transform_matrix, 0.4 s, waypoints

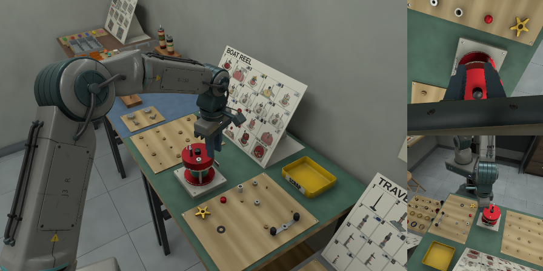R 489 391 151, -1 0 -100, -84 -55 0, 25. Camera 266 -257 731, 23 76 -61, 94 -33 -5
matrix: 0.550 -0.835 -0.006 0.489 -0.835 -0.550 0.001 0.391 -0.005 0.005 -1.000 0.151; gripper: 0.025

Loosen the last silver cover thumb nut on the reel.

matrix: -0.208 -0.978 -0.006 0.456 -0.978 0.208 -0.003 0.403 0.004 0.006 -1.000 0.176
